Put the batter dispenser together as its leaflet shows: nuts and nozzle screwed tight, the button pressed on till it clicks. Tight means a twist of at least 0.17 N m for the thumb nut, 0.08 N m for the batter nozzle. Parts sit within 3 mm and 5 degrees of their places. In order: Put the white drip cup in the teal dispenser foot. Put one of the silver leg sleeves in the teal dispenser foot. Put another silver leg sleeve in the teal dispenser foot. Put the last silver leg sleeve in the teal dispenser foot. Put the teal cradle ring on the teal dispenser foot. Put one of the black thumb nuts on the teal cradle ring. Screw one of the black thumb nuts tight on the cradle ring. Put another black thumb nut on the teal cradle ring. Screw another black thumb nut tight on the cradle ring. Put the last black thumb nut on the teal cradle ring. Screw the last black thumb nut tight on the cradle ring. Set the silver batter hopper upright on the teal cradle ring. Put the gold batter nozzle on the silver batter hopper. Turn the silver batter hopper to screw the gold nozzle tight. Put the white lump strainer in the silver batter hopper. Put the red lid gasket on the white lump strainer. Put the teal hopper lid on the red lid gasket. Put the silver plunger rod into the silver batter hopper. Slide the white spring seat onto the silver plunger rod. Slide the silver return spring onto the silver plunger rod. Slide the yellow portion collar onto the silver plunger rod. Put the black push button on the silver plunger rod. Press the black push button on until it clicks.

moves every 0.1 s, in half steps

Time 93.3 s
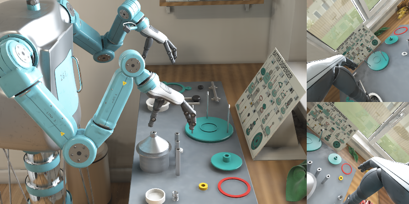C527 R502656522500600500600500491096t515488623i521606624m504606625e438664505 L495652640500600500400500509096t515512623i521394624m504394625e438654683

hold
R497498490500492500500e497498481 L504500500500510500500e497492511
R489494474500480500500e492494455 L512498498500524500500e494478528
R484490461500472500500e488492443 L519496497500534500500e494466537
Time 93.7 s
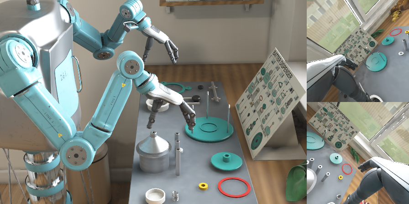C527 R501656519500600500600500500096t515488623i521606624m504606625e437664501 L497651640500600500402500520096t515512623i521394624m504394625e437652685

R483492455500468500500e485492440 L519496497500538500500e494464537
R485490454500468500500e484488436 L520496499499538498500e498472526
R486488456500468500500e482482431 L520496499497538499500
R484488456500468500500e480476432 L520496499498538501500
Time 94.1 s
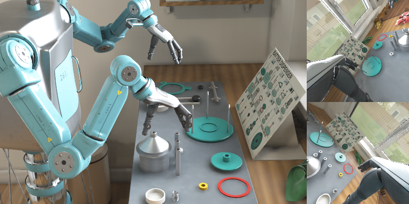C527 R497653509500600499597500524096t515488623i521606624m504606625e433661487 L501651640500600500412500547096t515512623i521394624m504394625e437646690

R484488456501468502500e478474432 L519498497500538500500
R484488456501466502500e476472433 L519498497500538500500
R484488456501466502500e475470436 L519498497500536500500
R484490456502470499500e473468440 L514498497499526498500
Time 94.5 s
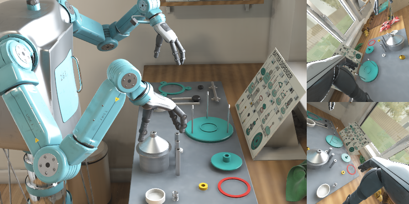C527 R494651500500600500588500547096t515488623i521606624m504606625e428655473 L505650639500600500427500569096t515512623i521394624m504394625e441644690

R485490458502472499500e471468445 L506500499499512498500
R490492472500480500500e480474463
R495496487500490500500
L500500500
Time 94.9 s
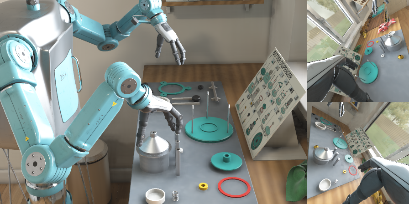C527 R492650495500600500582500557096t515488623i521606624m504606625e424650465 L505650639501600499429501571096t515512623i521394624m504394625e441644689

hold
hold
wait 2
R500498500e510506497 L500498500e508504503
Re515510494 Le514510502
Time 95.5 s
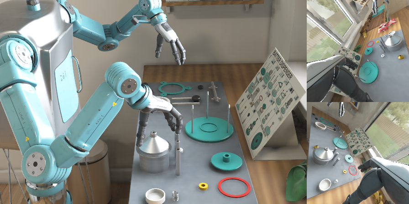C527 R492649495500600500582500557096t515488623i521606624m504606625e425651465 L505650639501600499429501571096t515512623i521394624m504394625e442644690

Re520512494 Le517514502
Re520514494 Le519514501
Re524516494 Le522516502
R500498500e526518493 Le525518500
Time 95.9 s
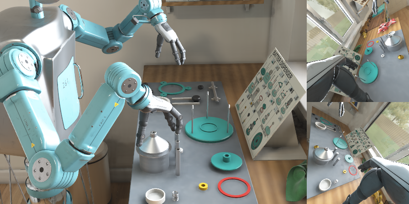C527 R492649495500600500582500557096t515488623i521606624m504606625e429654464 L505650639501600499429501571096t515512623i521394624m504394625e446648690

Re529518494 Le527520499
Re530518493 Le530520500
Re533518494 Le531520499
Re533518494 Le531520499
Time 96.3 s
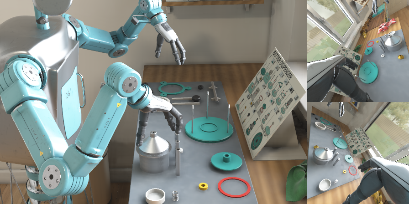C527 R492649495500600500582500557096t515488623i521606624m504606625e435658462 L505650639501600500429501571096t515512623i521394624m504394625e451652690

Re533518494 Le531520499
Re533516494 Le533520498
Re531512490 Le532520497
Re524508485 Le532518497
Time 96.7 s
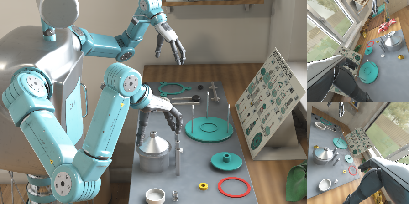C527 R492649495500600500582500557096t515488623i521606624m504606625e442662461 L505650639501600500429501571096t515512623i521394624m504394625e458657690

Re518504484 Le530516498
R500502500e514502484 Le526512498
Re511502487 L500502500e521510498
Re511502490 Le519510497
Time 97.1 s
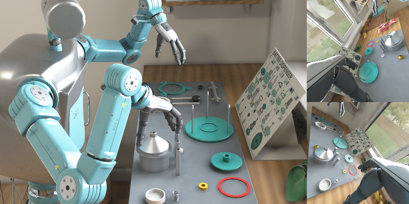C527 R492649495500600500582500557096t515488623i521606624m504606625e445662458 L505650639501600500429501571096t515512623i521394624m504394625e463660689

Re507502492 Le514508497
R500502500
R500502500e503502496 L500502500e506502499
hold
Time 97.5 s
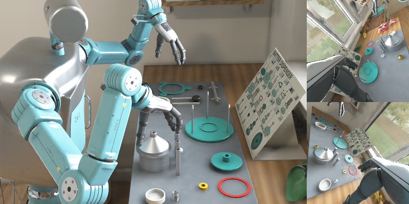C527 R492649495500600500582500557096t515488623i521606624m504606625e446662456 L505650639501600499429501571096t515512623i521394624m504394625e465661689

hold
hold
hold
hold
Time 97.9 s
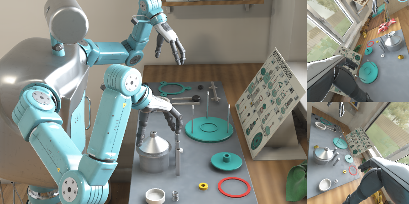C527 R492650495500600500582500557096t515488623i521606624m504606625e446663456 L505650639500600499429501571096t515512623i521394624m504394625e466661689

B501503501
B503514504
B505530507
B507543510
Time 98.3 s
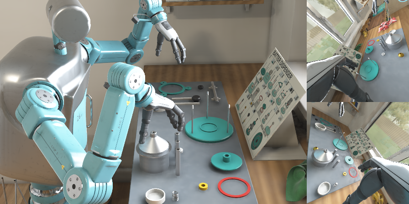C527 R494650501500600501581499558096t515488623i521606624m504606625e449663463 L506650646501600500428500570096t515512623i521394624m504394625e466661696

B508549512
L501500502 B508547512
B507538509
B505524506
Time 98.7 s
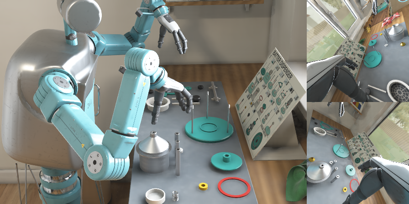C527 R502650526500600500579500561096t515488623i521606624m504606625e459663485 L509650671500600499426501567096t515512623i521394624m504394625e467661719

hold
hold
hold
hold
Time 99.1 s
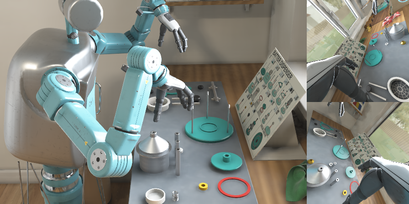C527 R503650528500600500579500561096t515488623i521606624m504606625e460663487 L509650672501600500426501567096t515512623i521394624m504394625e467661721

hold
hold
hold
hold
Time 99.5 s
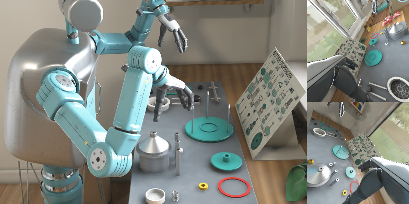C527 R503650528500600500579500561096t515488623i521606624m504606625e460663487 L509650673501600499426501567096t515512623i521394624m504394625e467661721

R492522493t500501500i500499500m500499500e466506477
R484548483500498500500t500504501i500497501e428508457
R476568472500496500500t500501501i500499501m500498500e394506445
R474580468500496500500t500507502i500495501e380502448
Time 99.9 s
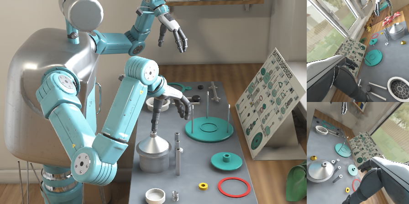C527 R500658525500600500578500562096t515490624i521604625m504605625e446664480 L509650673501600499426501567096t515512623i521394624m504394625e467661721

R474588468500494500500t500511502i500492502m500497500e391518469
R474590468500494500500t500504500i500497500m500495500e415546497
R473592467500496500500m500495500e430568517
R471592466501496502500t500498499m500495500e435572527
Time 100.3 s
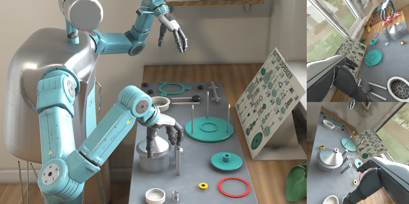C527 R495677518501600500576499565085t515497625i521594627m504600625e427673478 L509650673501600499426501567096t515512623i521394624m504394625e467661721

R473590467499496503500i500505498e440566532
R475584470498496501500t500502500m500497500
R480570474498496501500i500506498
R485550481t500506501i500505499m500498500
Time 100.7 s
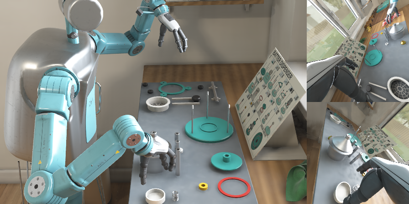C527 R490694512500600500574499567083t515498624i521595627m504597625e415685484 L509650673501600499426501567096t515512623i521394624m504394625e467661721

R492528489t500501500i500507498m500499500
Rt500499500i500503498
hold
hold
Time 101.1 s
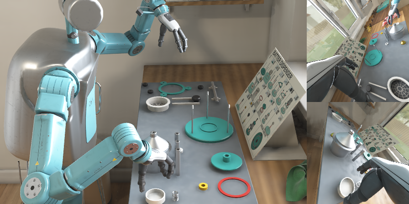C527 R489698510500600500574500568083t515498625i521596627m504596625e412686485 L509650673501600499426501567096t515512623i521394624m504394625e467661721

R501518502
R501536502
R502544499t500502500i501507498m500499500
R501542497t500509501i500502499m500497500
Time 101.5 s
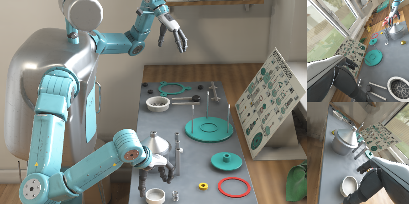C527 R489704510500600500574500568083t515498625i521596627m504596625e410688487 L509650673501600499426501567096t515512623i521394624m504394625e467661721

R500540500t500516501i500498500m500495500
R501532502t500497499i500505498m500501500
R500518500t500492499i501506498
hold
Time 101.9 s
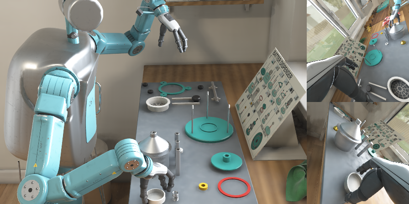C527 R489710510500600500574500568078t515502625i521595627m504595625e408690490 L509650673501600499426501567096t515512623i521394624m504394625e467661721

hold
Rt500502500i500501498m500498500
Rt500508500i500497498m500492500
Rt500512500i500504499m500488500
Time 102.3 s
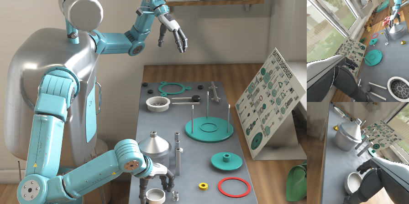C527 R489711510500600500574500568078t515501625i521594626m504593625e408690490 L509650673501600499426501567096t515512623i521394624m504394625e467661721

Rt500511500i500510499m500488500
Rt500511500m500489500
Rt500501500i500495500m500501500
Rt500504500i500489501m500501500
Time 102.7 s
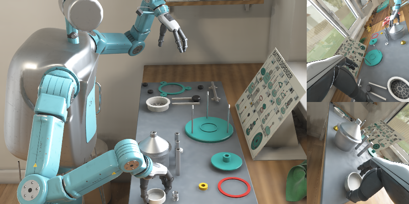C527 R489710510500600500574500568065t515511625i521600626m504582625e408690490 L509650673501600499426501567096t515512623i521394624m504394625e467661721

Rt500509499i500488500m500499499
Rt501510499i500492499
R502494499t500510499i500495499m500494499
R502486499t500509499i500495500m500491499
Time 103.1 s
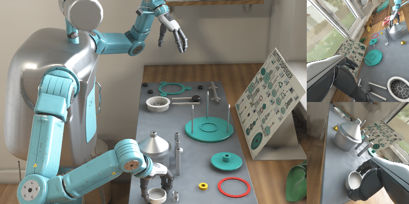C527 R489710510500600500574500568055t516516624i521587626m504585625e408690489 L509650673501600499426501567096t515512623i521394624m504394625e467661721

R500474500t500509499i500495500m500490499
R500464500t500510499m500489499
R500460500t499511499i500497500
R500464500
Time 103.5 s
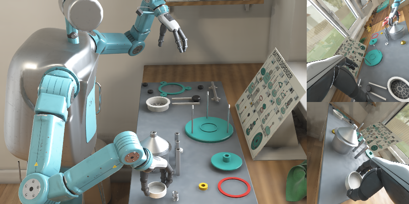C527 R489703510500600500574500568054t516515624i521584626m503583626e411688487 L509650673501600499426501567096t515512623i521394624m504394625e467661721

R500480500
R500494500
hold
hold
R508480516500498500500
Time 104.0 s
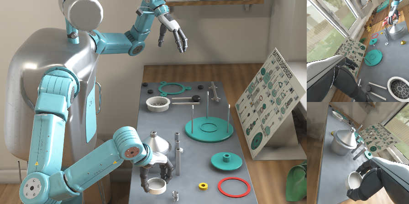C527 R489701510500600500574500568054t516515624i521584626m503583626e411687486 L509650673501600499426501567096t515512623i521394624m504394625e467661721

R519456535500496500500e544482484
R528436553500494500500e567470476
R533428564500494500500e580458476
R537424566500494500500e589450480
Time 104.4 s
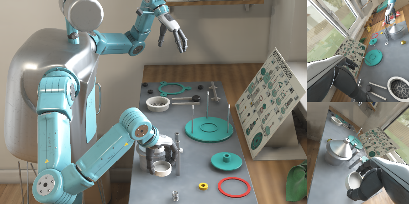C527 R494689520500600499571501570054t516515624i521584626m503583626e424680481 L509650673500600500426501567096t515512623i521394624m504394625e467661721

R538422568502492499500e597452495
R540424572502492499500e605462510
R542426575502494499500e612470529
R543440581502494499500
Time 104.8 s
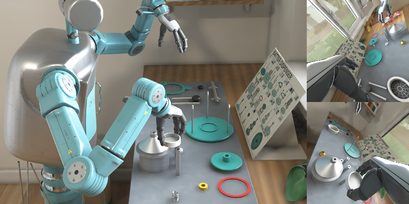C527 R503673535500600499568501574054t516515624i521584626m503583626e446671483 L509650673500600500426501567096t515512623i521394624m504394625e467661721

R546456589502492499500t498512498m501490498e598474548
R549478594502492499500e584474548
R553492596501494497500
R554500598501494497500
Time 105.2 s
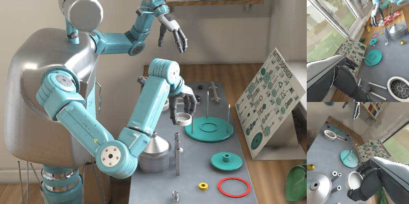C527 R513667554500600499564501577054t515515624i521584626m504583626e466667494 L509650673501600500426501567096t515512623i521394624m504394625e467661721

R553500601504494498500
R552502599504494498500
R554506598501494497500
R554514598501492497500
